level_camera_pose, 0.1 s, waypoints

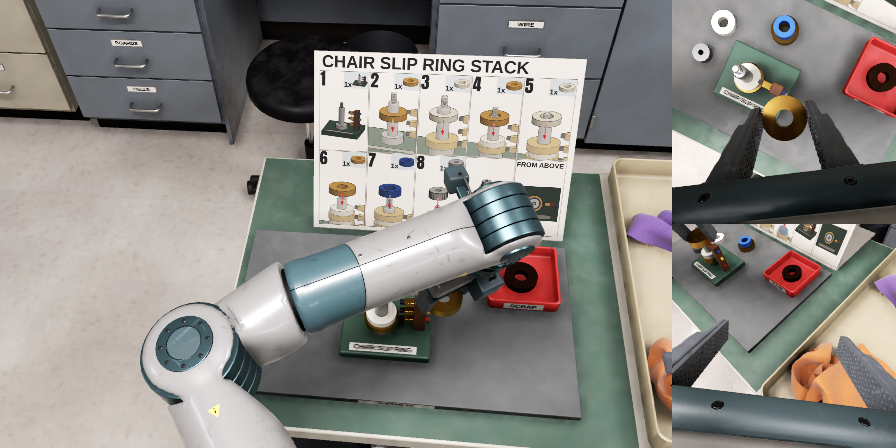R 418 822 458, -52 67 53, 82 23 52, 128. L 104 852 559, -15 95 29, 89 0 46, 50. Camera 1013, -4 78 63, 100 5 0
R605705364448567553582523552128 L526713390485595529589500546050

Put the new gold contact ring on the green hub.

R604705365 L508714398480594526580500560040
